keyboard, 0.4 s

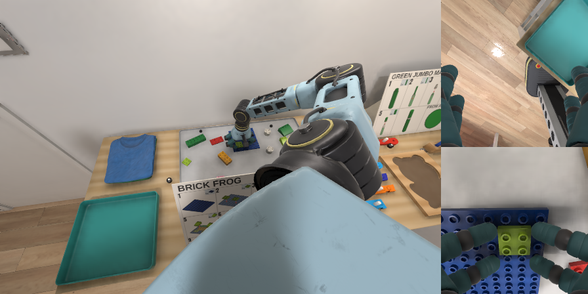R 90 667 476, 0 100 0, -98 0 -18, 28, tips 19 -22 108, 19 22 108, -19 22 109, -19 -22 109. L -528 306 -56, 0 100 0, 67 0 74, 112, tips 19 66 131, 19 -66 131, -19 -66 131, -19 66 131. Base. Head -48 55. Camera 676, 0 82 57, 100 0 0

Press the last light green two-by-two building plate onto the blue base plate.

R> a1 r12 z2 thumb 0 -1 1 index 0 1 1 middle 0 1 1
